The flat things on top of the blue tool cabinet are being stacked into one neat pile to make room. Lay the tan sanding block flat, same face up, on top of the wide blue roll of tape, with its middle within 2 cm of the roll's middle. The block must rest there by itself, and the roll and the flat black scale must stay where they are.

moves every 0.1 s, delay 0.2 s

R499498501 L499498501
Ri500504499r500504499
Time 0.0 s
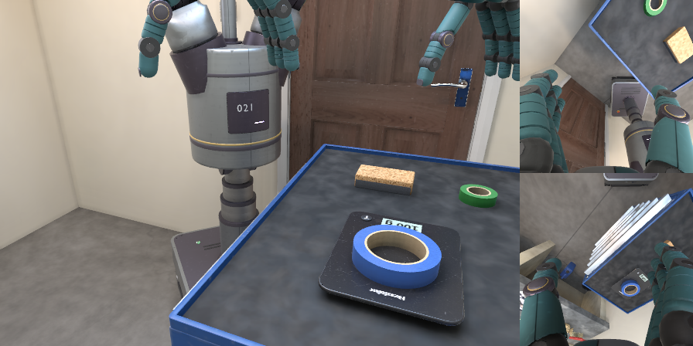C523 R483518420500600500594500535202t500381732i537616735m500616735r463616735e428388509 L618534476500600499406499465202t500620732i537383734m500383734r463383734e579390566

Ri500517493r500517493
Ri500528487r500528487
Ri500537478r500537478
Ri500527482r500527482
Ri500519485r500519486
Ri500510492r500510492
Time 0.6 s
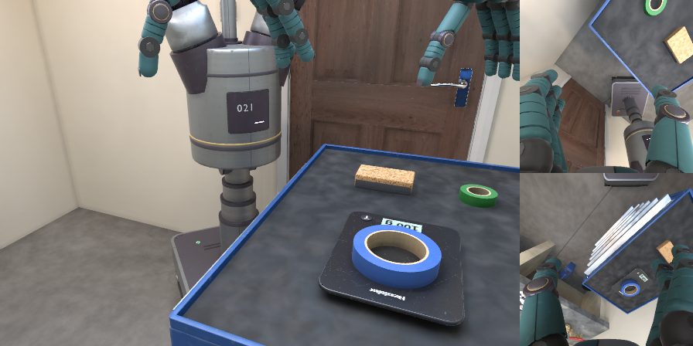C523 R483517420500600500594500535202t500381732i537650718m500616735r463650718e428388509 L618534476499600499406499465202t500620732i537383734m500383734r463383734e579390566

hold
Rt500501500
R501499502t500506500m500494500
R503500503t500512500m500489500
R506502503499499499500t500511500m500489500
R510503504499498499500t500509499m500489499
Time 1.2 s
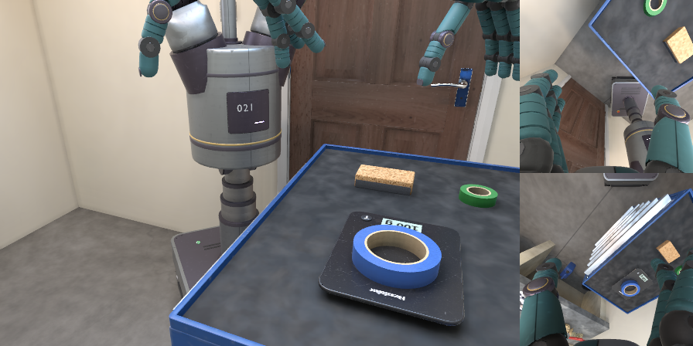C523 R483518420500600500594500535202t500382732i537664706m500615735r463664707e428388509 L618534476500600499406499465202t500620732i537383734m500383734r463383734e579390566

R514505505499497499500t500507499m500489499
R518507505498496498500t500506500m500489500
R521510506498495498500t500507500m500488500
R523511506497495498500t500507500m500487500
R526512508497495497500t500508500m500488500
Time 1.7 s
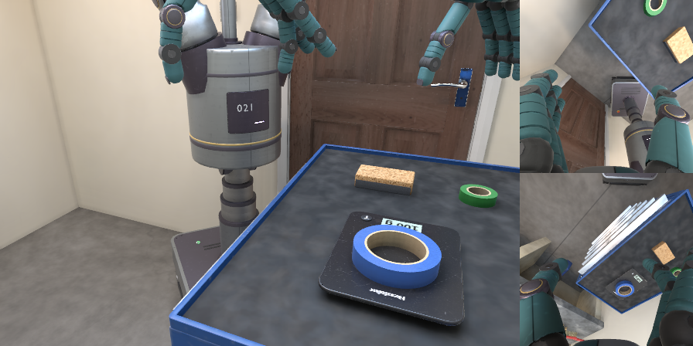C523 R490521422502600499592499539170t500397732i537664707m500595734r463664707e430389509 L618534476500600499406499465202t500620732i537383734m500383734r463383734e579390566

R529512510497494497500t500508500m500488500
R529512511497493497500t500509500m500488500
R529513511497493496500t500509500m500488500
R530514509496493496500t500510500m500488500
R531516508496492496500t500510500m500488500
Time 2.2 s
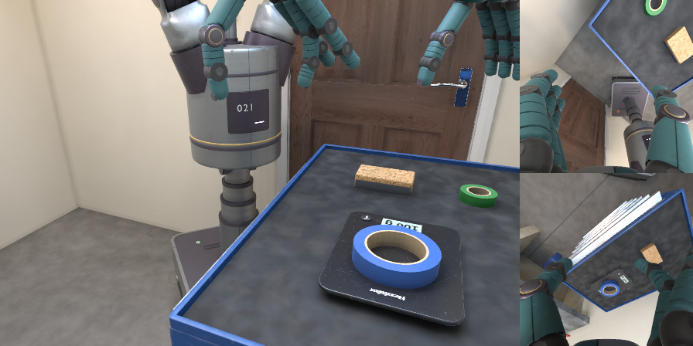C523 R505528426506600495587498549140t500408732i537664707m500576734r463664707e435390507 L618534476500600499406499465202t500620732i537383734m500383734r463383734e579390566

R531516509496492496500t500510500m500495500
R530516509496492495500t500510499m500495500
R529516510496492495500t500510500m500497500
R527515509496492495500t500510500
R526513506496491495500t500510500m500498500
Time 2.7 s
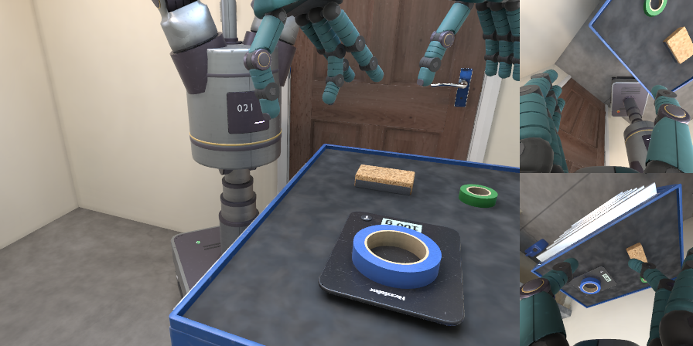C523 R522537430512599490579496561113t500422732i537664707m500563734r463664707e441393505 L619534476499600499406499465202t500620732i537383734m500383734r463383734e579390566

R526514505496491495500t500501500m500498500
R525513504496492495500t500502500i500498502m500492500r500499501
R522513505496492496500t500503500i500499500m500499500r500501499
R519513504496492496500t500505500m500501500
R518513504496492495500t500505500i500501499
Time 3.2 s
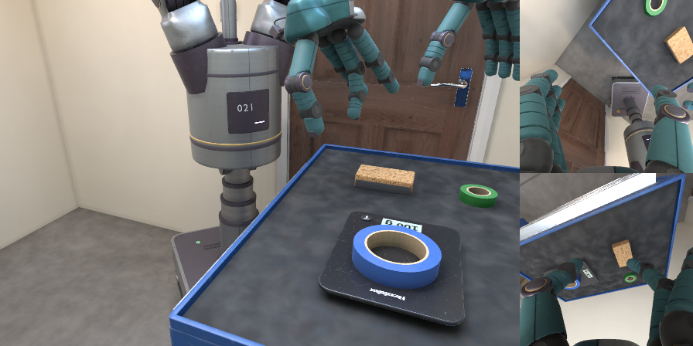C523 R538546433521597486569496573099t500431732i537664707m500558734r463663707e447397501 L619534476500600499406499465202t500620732i537383734m500383734r463383734e579390566

R516512503497492495500t500501500m500499500r500501499
R513511502497493496500t500503500m500501500r500502498
R511510502497493496500i500505495
R510509502497493496500i500504496
R508507501497494496500i500504496
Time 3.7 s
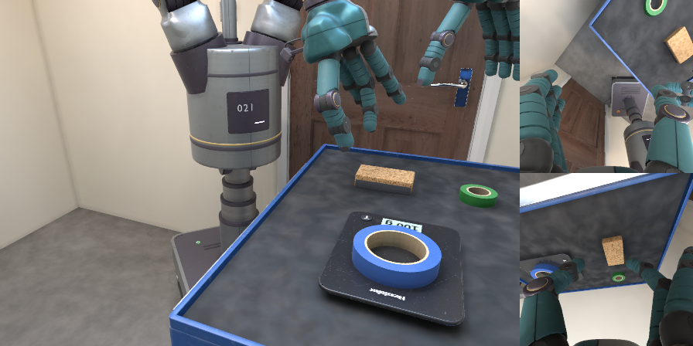C523 R548554434529594484557497582094t500436732i537661710m500558734r463662709e450401497 L619534476500600499406499465202t500620732i537383734m500383734r463383734e579390566

R507506501497495497500i500506495r500503497
R505506501497495497500
R504505501498496497500i500503497
R503504500498497498500r500504496
R503502501499497498500
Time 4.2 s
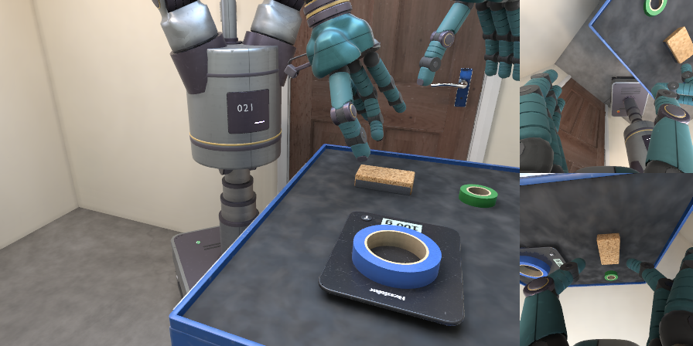C523 R554558435535592483547499588093t500437732i537664707m500559734r463662709e451405494 L619534476499600499406499465202t500620732i537383734m500383734r463383734e579390566

R502501502499497499500
R500500501
hold
R499499501500500499500
hold
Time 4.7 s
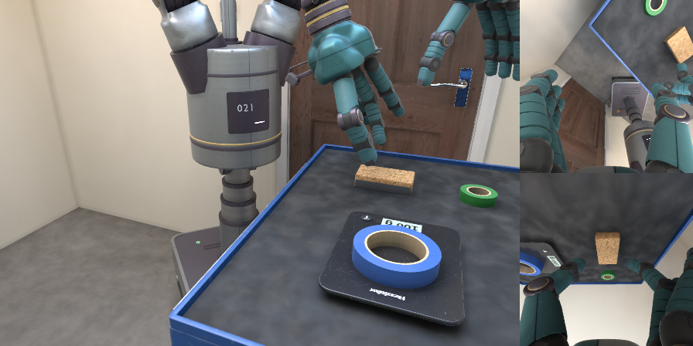C523 R556561435538591483543500591093t500437732i537664707m500559734r463661709e451407493 L619534476499600499406499465202t500620732i537383734m500383734r463383734e579390566

hold
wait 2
R498498501
R497497501
hold
R498497501
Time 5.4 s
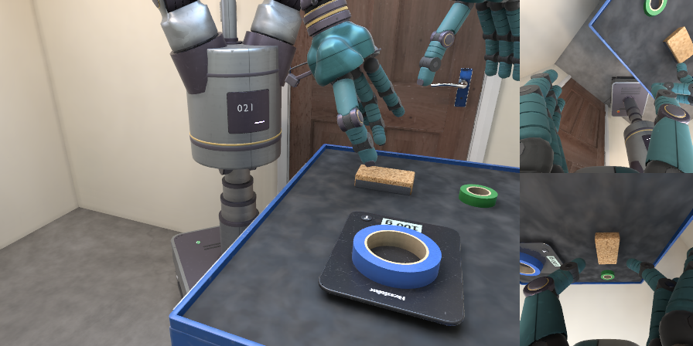C523 R556561435539591483542499591093t500437732i537664707m500559734r463661709e450407493 L619534476499600499406499465202t500620732i537383734m500383734r463383734e579390566

hold
hold
R499500500
R500502500
R501504500
R502505500
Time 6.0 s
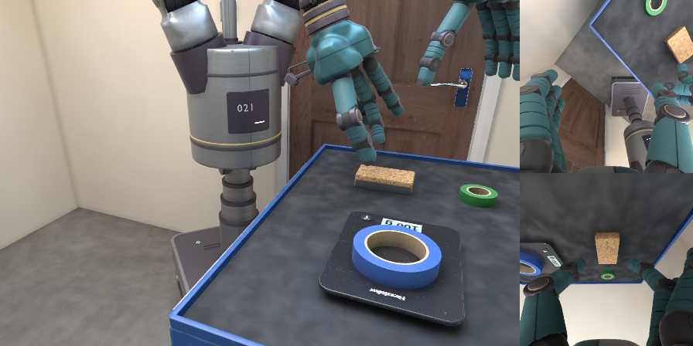C523 R555560435539591483542499591093t500437732i537664707m500559734r463661709e450407493 L619534476499600499406499465202t500620732i537383734m500383734r463383734e579390566

R503507500
R504508501
R505510500
R505512498
R505512498
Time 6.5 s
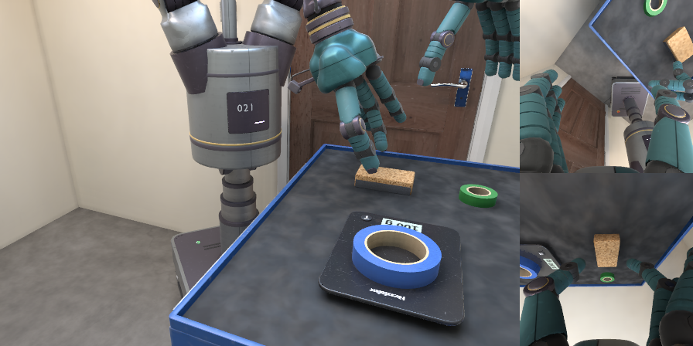C523 R557565434538591483542499591093t500437732i537664707m500559734r463661709e453409491 L619534476500600499406499465202t500620732i537383734m500383734r463383734e579390566

R505511499
R505510500
R503509499
R502508499
R501507500
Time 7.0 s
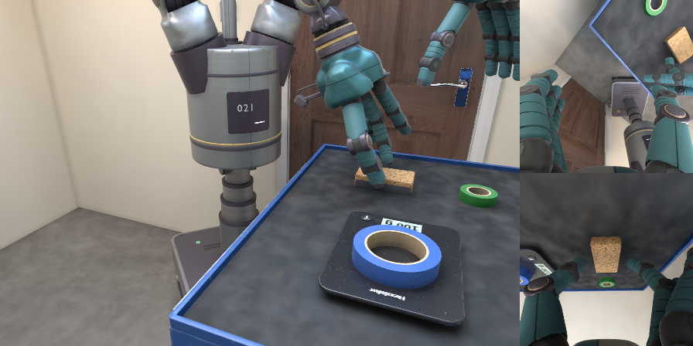C523 R561572433538591483542499591093t500437732i537664707m500559734r463661709e458414489 L619534476500600499406499465202t500620732i537383734m500383734r463383734e579390566

R501504500
R500502500
R499500500
hold
hold
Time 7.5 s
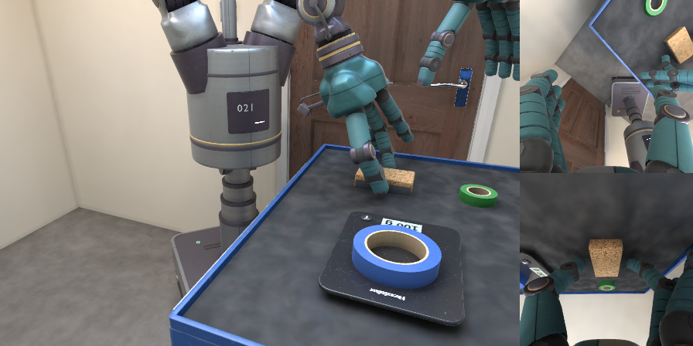C523 R562576433538591483542499591093t500437732i537664707m500559734r463661709e460417487 L619534476499600499406499465202t500620732i537383734m500383734r463383734e579390566

hold
Rt500503500m500497500r500503497
Rt500505500m500495500
Rt500505500
Rt500505500m500495500
Rt500505500m500495500
Rt500505500m500495500
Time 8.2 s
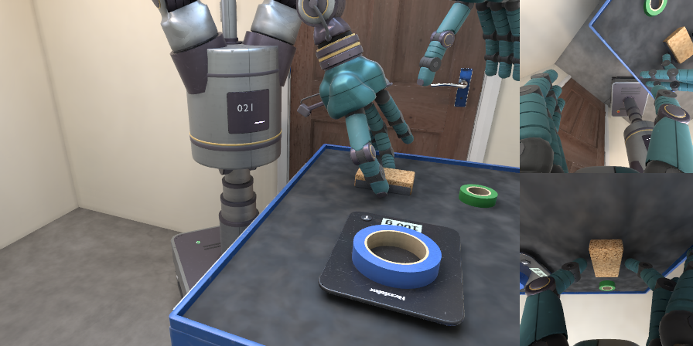C523 R562576433539591483542499591085t500442732i537664707m500555734r463660711e460417487 L619534476499600499406499465202t500620732i537383734m500383734r463383734e579390566

Rt500505500m500495500
Rt500505500m500495500
Rt500506500m500495500
Rt500506500m500495500
Rt500506500m500495500
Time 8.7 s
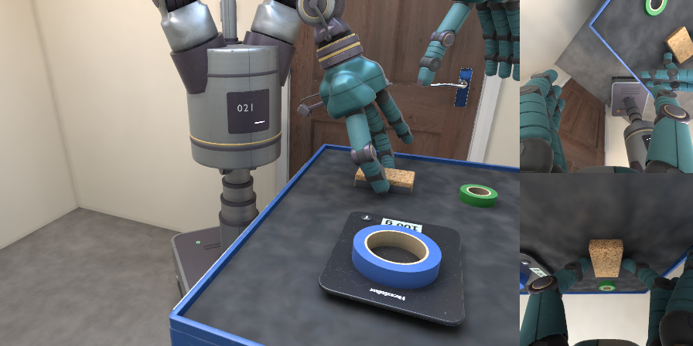C523 R562576433539591483542499591071t500448732i537664707m500548735r463660711e460417487 L619534476499600499406499465202t500620732i537383734m500383734r463383734e579390566

Rt500506500m500495500
Rt500506500m500495500
Rt500501500m500499500
Rt500505498i500497503m500493498r500503498
Rt500509497i500490508m500485496r500498502
Rt500513496i500490508m500480494r500492507
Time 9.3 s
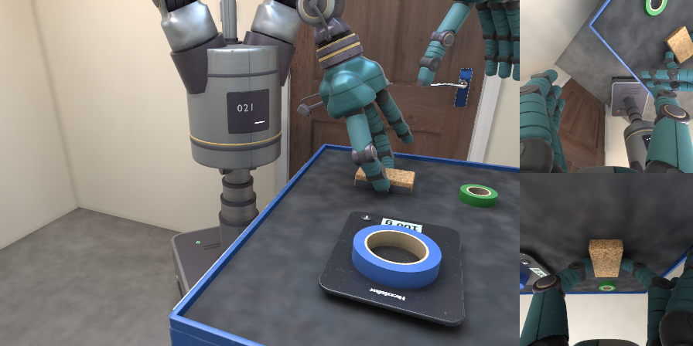C523 R562576433539591483542499591059t500455732i537664707m500542735r463660711e460417487 L619534476499600499406499465202t500620732i537383734m500383734r463383734e579390566

Rt500512497i500490508m500481495r500490508
Rt500512497i500490507m500480495r500488509
R499498501i500490507r500491506
Ri500489507r500496503
Ri500489507
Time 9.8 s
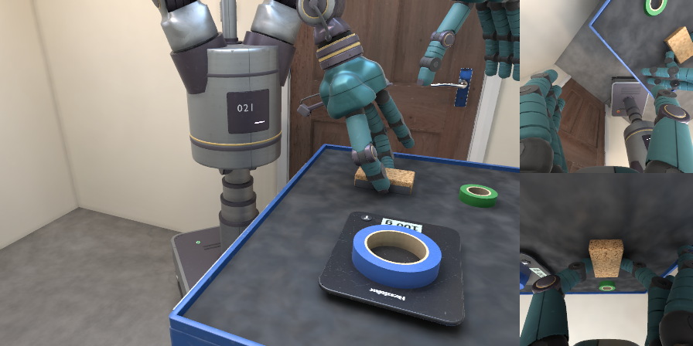C523 R562576433539591483543499591056t500456731i537651717m500541734r463647720e460417487 L619534476499600499406499465202t500620732i537383734m500383734r463383734e579390566

R499497500i500489506r500503498
R498495500i500489506
R498492500i500490505
R498490500i500490505r500499500
R499488499
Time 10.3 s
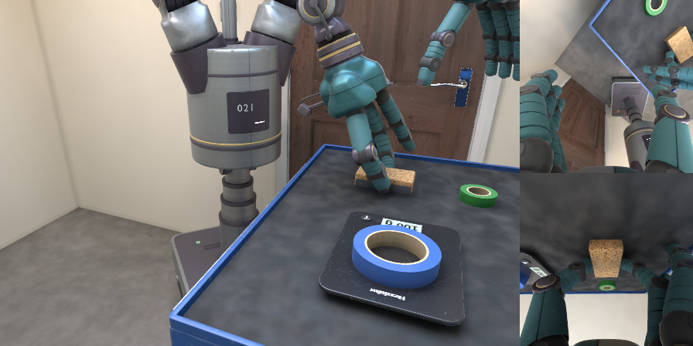C523 R562576432539591483543499591056t500456731i537634727m500541734r463642724e460417488 L619534476499600499406499465202t500620732i537383734m500383734r463383734e579390566

R498486498r500497502
R497485495r500494503
R497485491
R496484488
R495482485r500495502
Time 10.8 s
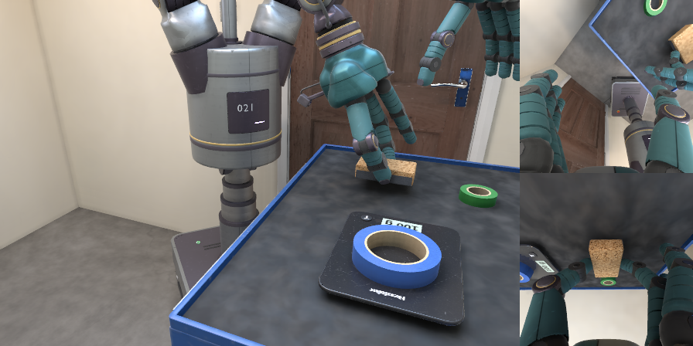C523 R562570431538591482543500590056t500456731i537625732m500541734r463639726e457414488 L619534476499600499406499465202t500620732i537383734m500383734r463383734e579390566

R493482482r500494503
R493482479
R491485474r500494502e490511491
R491487470e491514489
R490488467
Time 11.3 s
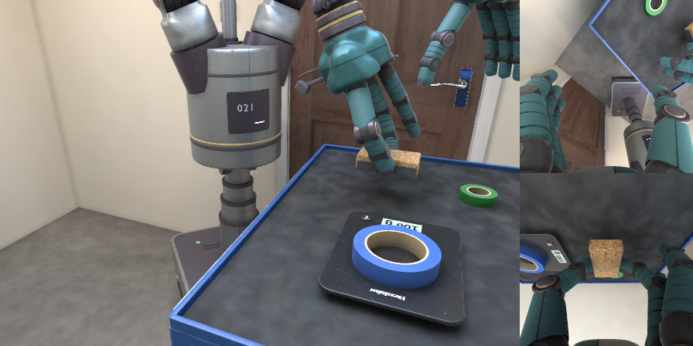C523 R560562422538591483542500591056t500456731i537625732m500541734r463629730e450415486 L619534476499600499406499465202t500620732i537383734m500383734r463383734e579390566

R489488464
R488489463
R488490462
R488491459
R489492458
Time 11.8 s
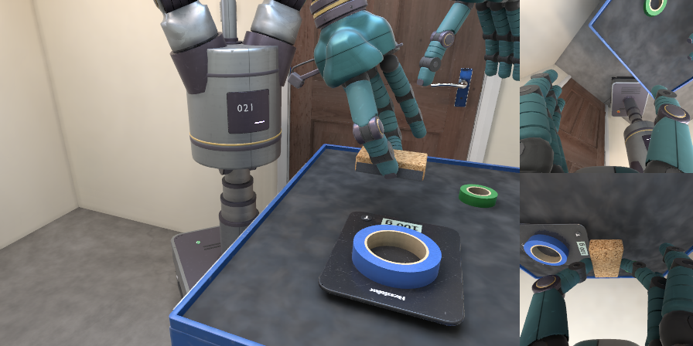C523 R554556404538591484542499591056t500456731i537624732m500541734r463625732e445423481 L618534476500600499406499465202t500620732i537383734m500383734r463383734e579390566

R489495458
R490498462
R490502466
R492502469
R492503472
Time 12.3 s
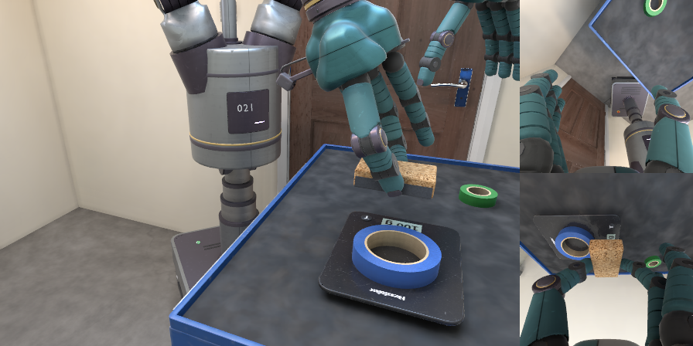C523 R549553382538591485542498591056t500456731i537624732m500541734r463625731e444436474 L618534476500600499406499465202t500620732i537383734m500383734r463383734e579390566

R492503475
R493505479
R495505484
R497505489
R498504492
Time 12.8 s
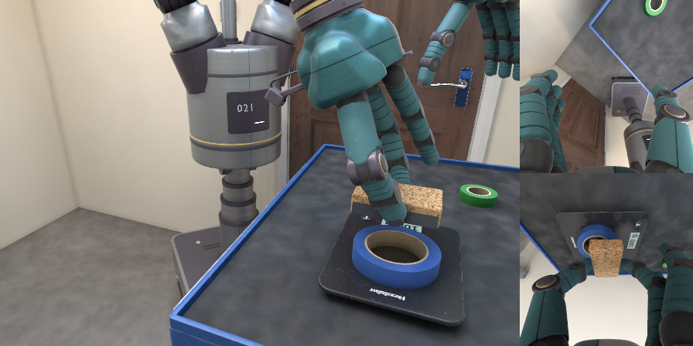C523 R545556367539591484542498591056t500456731i537624732m500541734r463625731e447449470 L618534476500600499406499465202t500620732i537383734m500383734r463383734e579390566

R499504495
R499504496
R499503498
R498502499
hold
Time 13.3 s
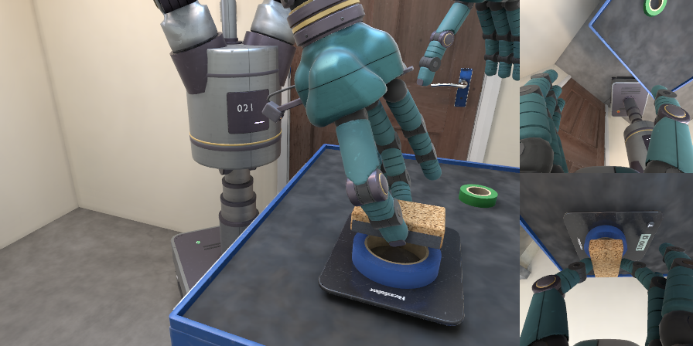C523 R544559362539591483542499591056t500456731i537624732m500541734r463625731e450455469 L618534476500600499406499465202t500620732i537383734m500383734r463383734e579390566

R499499501
hold
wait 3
R499498502
hold
hold
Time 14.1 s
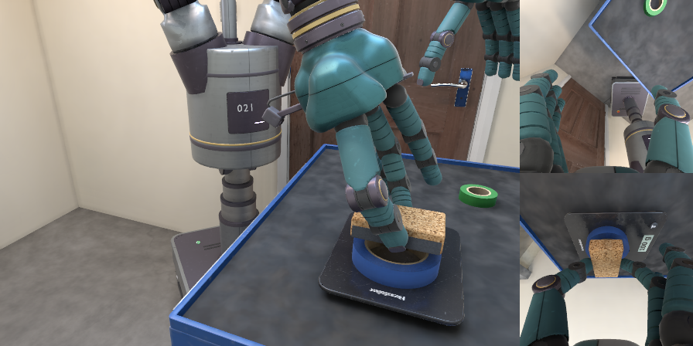C523 R544561361539591483542499591056t500456731i537624732m500541734r463625731e450455469 L618534476499600499406499465202t500620732i537383734m500383734r463383734e579390566

hold
R500498501
R500500501
R500501502
R499502502
R499503501
R499503501
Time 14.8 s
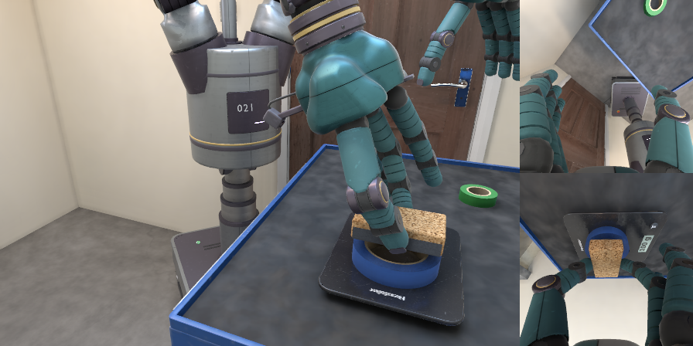C523 R544561361539591483542499591056t500456731i537624732m500541734r463625731e450456468 L618534476500600499406499465202t500620732i537383734m500383734r463383734e579390566

R499503501
R499503501
R499503502
R500503502
R500501502
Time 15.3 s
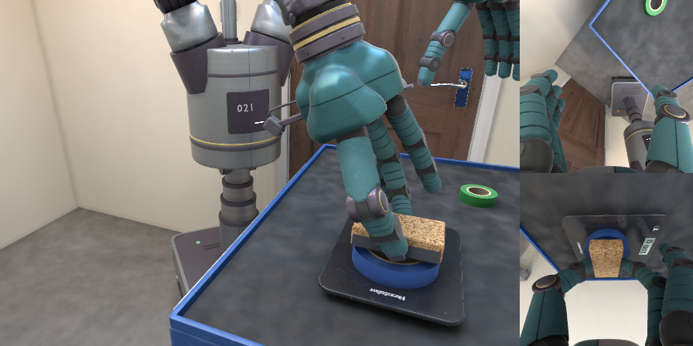C523 R544564361539591483542499591056t500456731i537624732m500541734r463625731e451458468 L618534476500600499406499465202t500620732i537383734m500383734r463383734e579390566

R499500502
hold
hold
hold
Rt500509498m500485496r500499501
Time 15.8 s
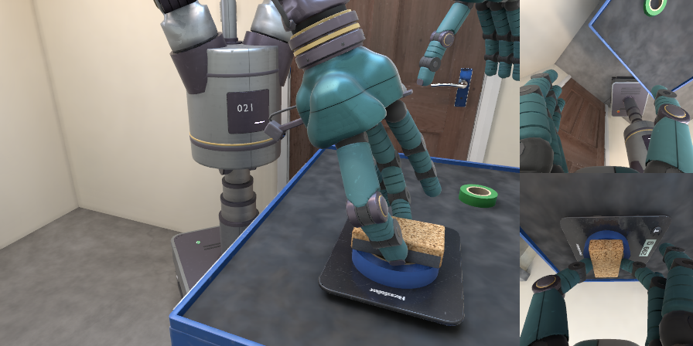C523 R544565361539591483543499591056t500456731i537624732m500541734r463625731e451458468 L618534476499600499406499465202t500620732i537383734m500383734r463383734e579390566

Rt500503499m500495499r500499500
Rt500499500m500501500r500500499
Rt500499500m500501500r500501500
Rt500498500m500502500r500501500
Rt500498500m500502500
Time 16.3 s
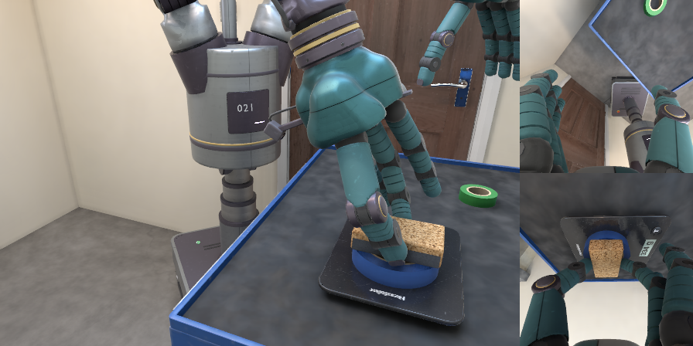C523 R544565362539591483543499590058t500455732i537624732m500542734r463624732e451458468 L618534476499600499406499465202t500620732i537383734m500383734r463383734e579390566

Rt500494500i500507497m500506500r500507497
Rt500488500i500522488m500511500r500521489
Rt500484500i500526484m500514500r500526485
Rt500488500i500525483m500511500r500524485
Ri500518487r500518486
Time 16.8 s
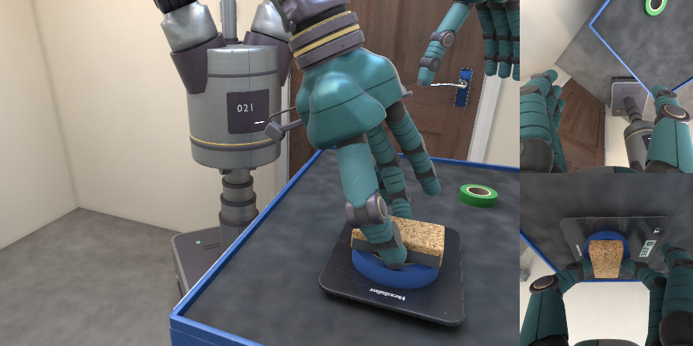C523 R544566362539591483542499591071t500449732i537633729m500549734r463634728e451458468 L618534476499600499406499465202t500620732i537383734m500383734r463383734e579390566

Ri500512491r500512490
Ri500507494
Ri500504496r500504497
Rr500502498
hold
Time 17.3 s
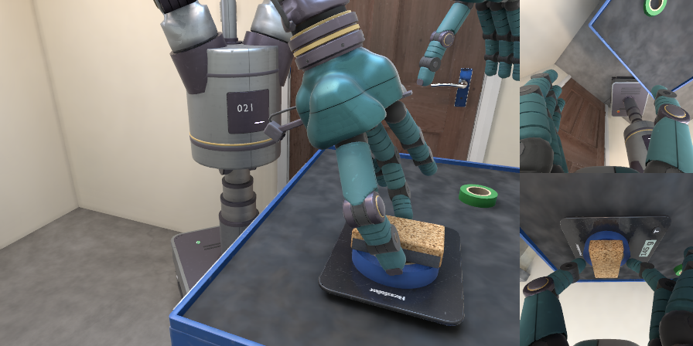C523 R544566362539591483542499591093t500438732i537661709m500559734r463662708e451458468 L618534476499600499406499465202t500620732i537383734m500383734r463383734e579390566

hold
R499496502t500494500m500506500
R498494502t500489500m500511500r500504496
R497490502t500484500m500516500r500504496
R496487503t500482500m500518500r500504496
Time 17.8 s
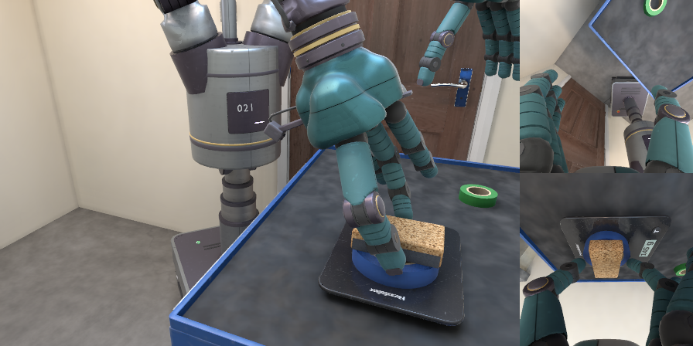C523 R544566362539591483542499591095t500437732i537664706m500560734r463658712e450458468 L618534476499600499406499465202t500620732i537383734m500383734r463383734e579390566

R496483503t500481500m500518500r500504496
R495480504t500484500m500518500r500504496
R494477504t500483500m500518500r500504497
R492476505t500480500m500518500
R491475506t500484501m500517500
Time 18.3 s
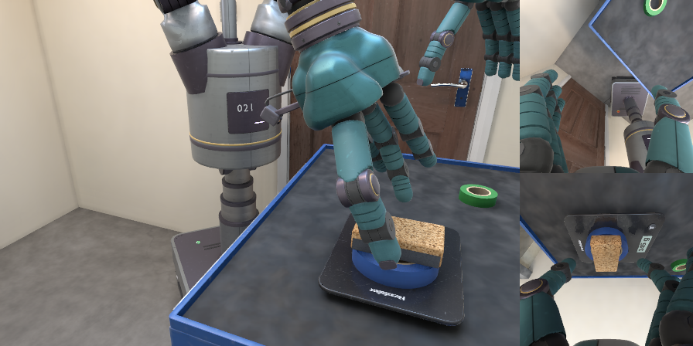C523 R543559362539590482543500590146t500413732i537664706m500587735r463654715e448453469 L618534476499600499406499465202t500620732i537383734m500383734r463383734e579390566

R490474507t500480500m500517500r500506494
R489474508t500489501m500513499r500506494
R486475509m500507500r500506494
R483477510t500497500r500507494
R481479510t500495499
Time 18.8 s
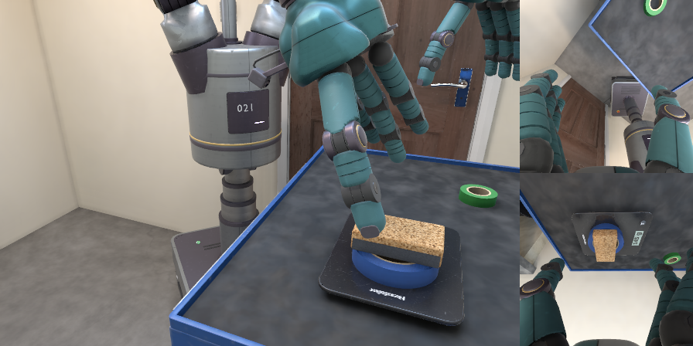C523 R539547365539590482543500590201t500386733i537664706m500615735r463657713e442442472 L618534476499600499406499465202t500620732i537383734m500383734r463383734e579390566

R481480510
R481479509r500503497
R480481509
R481483509r500502498
R482486509r500504496
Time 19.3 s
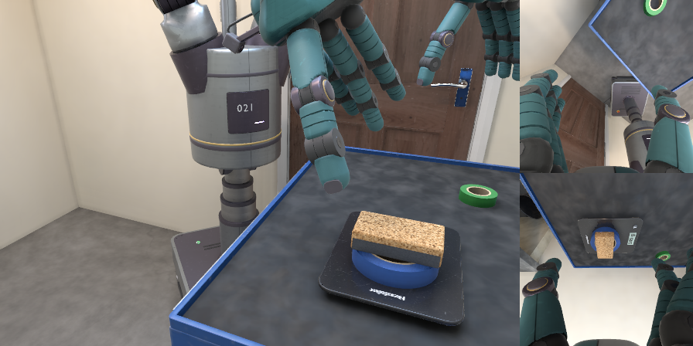C523 R530536370539590481543500590202t500381732i537664706m500617735r463663708e432430476 L618534476499600499406499465202t500620732i537383734m500383734r463383734e579390566

R483487509
R485489509
R488490509
R490493507
R493495505
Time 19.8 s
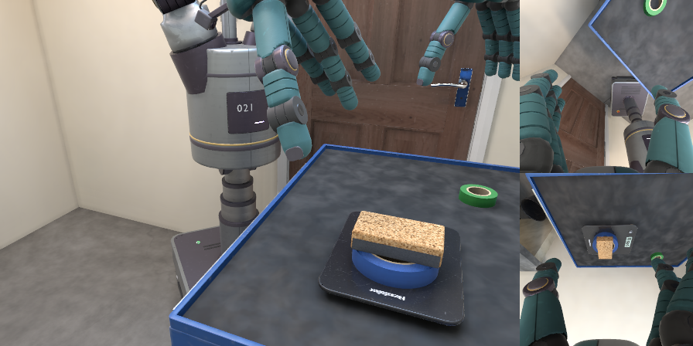C523 R521529374539590482543500590202t500380732i537664706m500617735r463661710e424423480 L618534476499600499406499465202t500620732i537383734m500383734r463383734e579390566

hold
hold
R500498501
hold
hold
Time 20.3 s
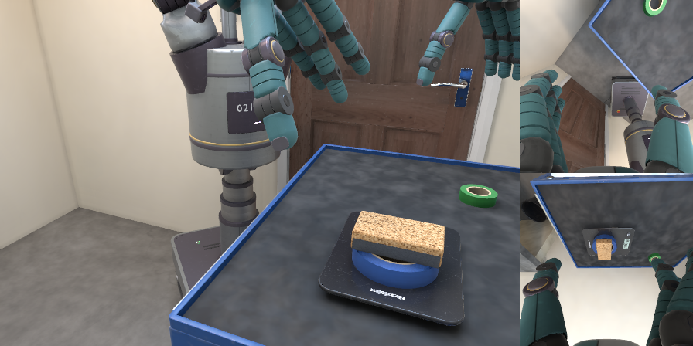C523 R518527376539590482543499590202t500380732i537664706m500617735r463661710e421421482 L618534476500600499406499465202t500620732i537383734m500383734r463383734e579390566

hold
hold
hold
hold
R499498501
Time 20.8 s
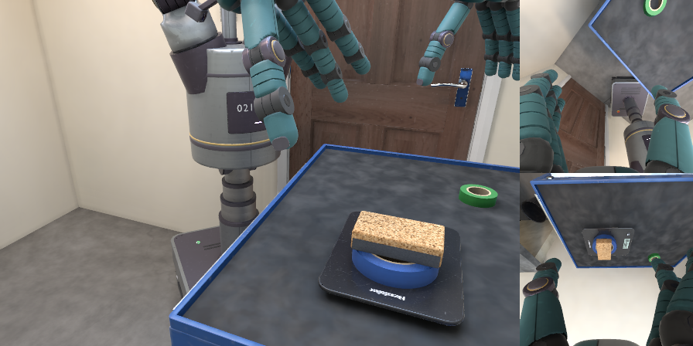C523 R518527376539591483543499591202t500380732i537664706m500617735r463661710e421421481 L618534476500600499406499465202t500620732i537383734m500383734r463383734e579390566

hold
hold
hold
hold
hold
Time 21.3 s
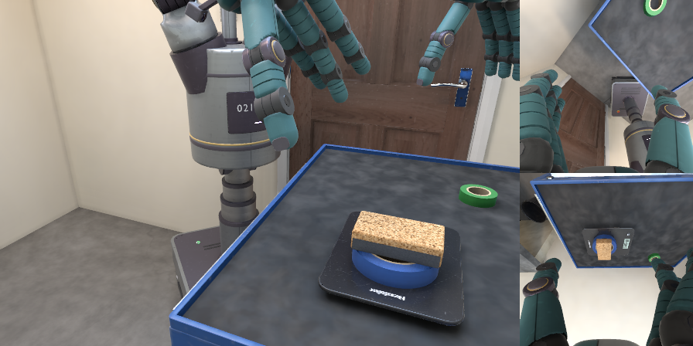C523 R518527376539591483542499591202t500380732i537664706m500617735r463661710e421421481 L618534476500600499406499465202t500620732i537383734m500383734r463383734e579390566

done
